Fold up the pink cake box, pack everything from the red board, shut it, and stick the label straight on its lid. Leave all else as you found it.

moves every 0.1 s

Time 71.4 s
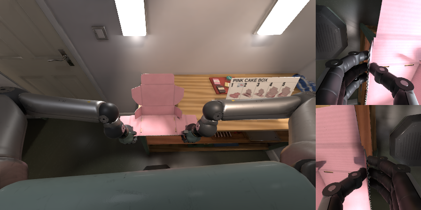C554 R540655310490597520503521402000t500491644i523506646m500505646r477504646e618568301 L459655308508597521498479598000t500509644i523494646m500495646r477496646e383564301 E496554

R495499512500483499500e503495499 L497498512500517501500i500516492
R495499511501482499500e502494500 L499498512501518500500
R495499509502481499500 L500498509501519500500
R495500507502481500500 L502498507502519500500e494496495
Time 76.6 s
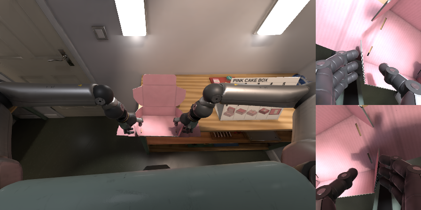C554 R532645321480597511593522469037t500472645i523527646m500526646r477527647e617561304 L464644319519597512591478535036t500528645i523474647m500474647r477474647e381554300 E496554

R499467499e500477504 L501472499
R500467499e500474503 L501486500
R501475499e501478501 L500497500
R501488500e500487501 L499500499
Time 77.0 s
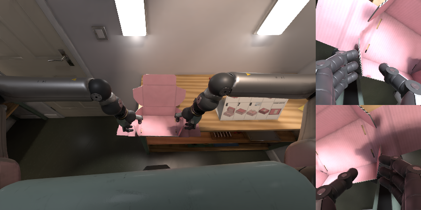C554 R532633321480597511593522470037t500472645i523527646m500526646r477527647e617551305 L464639319519597512591478534036t500528645i523474647m500474647r477474647e381548300 E496554

hold
R499500499
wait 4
L500499499
hold
hold
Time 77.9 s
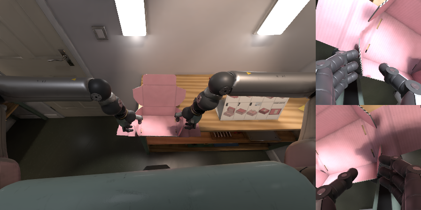C554 R532633321481597511593522470037t500472645i523527646m500526646r477527647e617549305 L464639319519597512591478534036t500528645i523474647m500474647r477474647e381548300 E496554

R492498498497507500500t500497500i500503501m500504501r500503500 L492500503497493498500
R484497498493514501500t500493500i500507501m500507501r500507500e481489517 L485502507494485497500e492502494
R480497499492517500500t500490500i500510500m500510500r500510500e478487519 L480503509493483496500e485504485
R480497499492517499500t500488500i500511500m500511500r500511500e477492519 L479503509493483495500
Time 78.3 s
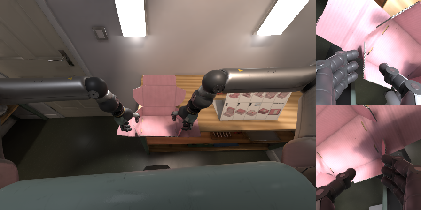C554 R527633321482598506586519453048t500467645i523532647m500532647r477532647e611547310 L459640322521598508583478551036t500528645i523474647m500474647r477474647e376549296 E496554

R480496497492517499500t500488500i500512500m500512500r500512500e476493517 L478503508492483495500
R481495497492516499500t500487500i500512500m500512500r500512500e478487515 L479502508493484496500
R484497496493513499500t500487500i500512500m500512500r500512500e479490513 L477502507493483496500
R486497498495510500500t500487500i500512500m500512500r500512500e485496509 L476501507493483496500
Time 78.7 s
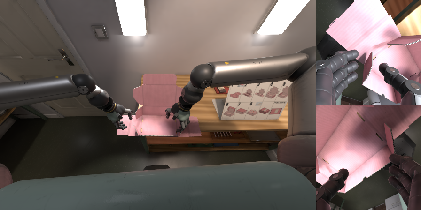C554 R520630320484599500574512434072t500455645i523545647m500545647r477545647e601541317 L451640325525597504568480570036t500528645i523474647m500474647r477474647e370550288 E496554

R488500497496509500500t500487500i500511500m500511500r500512500 L475503506493483496500
R489499497496510499500t500488499i500511499m500511499r500511499 L474502505493483496500
R488498497495512499500t500486499i500511499m500511499r500511499 L474500504494483496500
R488500497493515499500t500488500i500512500m500512500r500511500 L473501503494483496500
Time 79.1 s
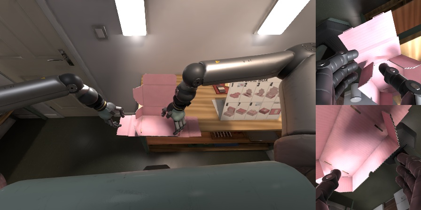C554 R514630319484599495561505421103t500439645i523560647m500560647r477560647e596542320 L438641328532595501543485589036t500528645i523474647m500474647r477474647e364552279 E496554

R491501498493517499500i500511500m500511500r500511500 L472502502493483495500
R494501499493517499500t500492500 L473504501493484495500
R496501499493516499500t500496500e494497502 L475505499493484495500
R497501499493516499500e494491501 L479506498492484495500
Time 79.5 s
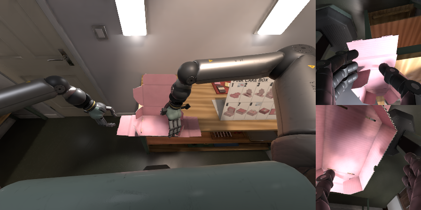C554 R510631318484598488539495408125t500429645i523571647m500571646r477571646e593543322 L426643329539592499519493598036t500528645i523474647m500474647r477474647e360553270 E496554

R498500499494516499500 L481509495491484494500e495503490
R498500499493516499500 L483511493491484494500e496502490
R499501500493516498500 L485511493492485494500
R499503500493516498500 L487513492491485494500
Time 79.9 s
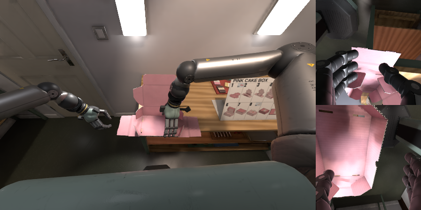C554 R509632318483597482515484402125t500428645i523571647m500571646r477571646e592543322 L418648327548588498495506600036t500528645i523474647m500474647r477474647e357555265 E496554

R499505499493516498500 L490515490490486494500
R499508499493515498500 L492517489490486493500
R499517499494512498500 L494519488490486493500
R499526498496509498500 L495519487490486493500
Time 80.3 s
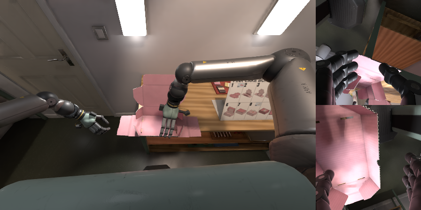C554 R508636318481595476493474404126t500428645i523571647m500571646r477571646e591547323 L415656323557582496475522594037t500528645i523474647m500474647r477474647e357559262 E496554

R500531498498505499500 L496521486489486493500
R501531499 L497522485488487493500
R502530500 L499522484488488494500
R502531499e495514501 L500523483488487494500
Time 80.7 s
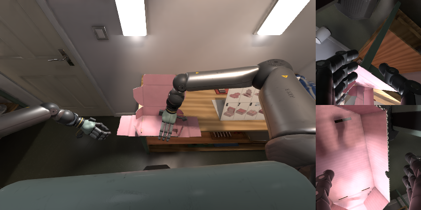C554 R508650318481595474489472405126t500428645i523571647m500571646r477571646e589556323 L413666316566575494461542582037t500528645i523474647m500474647r477474647e357563260 E496554

R502526499e495511501 L502522484489487493500
R501521498e496513500 L502521484489487493500
R500516499e496511500 L503519485489487493500
R501513499 L505519485489487493500
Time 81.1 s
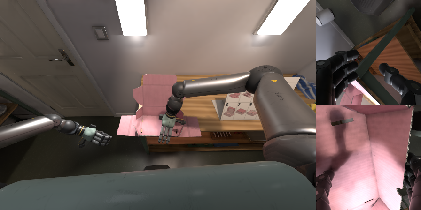C554 R508659318481595474489472405125t500428645i523571647m500571646r477571646e588561323 L414674311574567495452557567037t500528645i523474647m500474647r477474647e358569259 E496554

R502509499 L507519487489487492500
Rt500498499 L510518490489487492500
L512516491488487491500
L514513492489488491500
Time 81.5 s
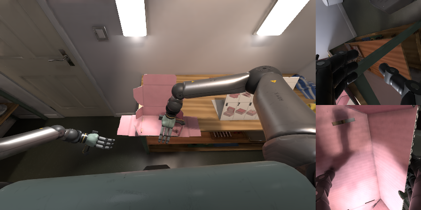C554 R508660319482596478489476404124t500429645i523571647m500571646r477571646e588561324 L418683306583556500450575543037t500528645i523474647m500474647r477474647e360577259 E496554

Rt500497499 L517511493490488491500
L519509495490488490500
Rt500496499 L521508497489488489500
Rt500496499 L521507498489489489500
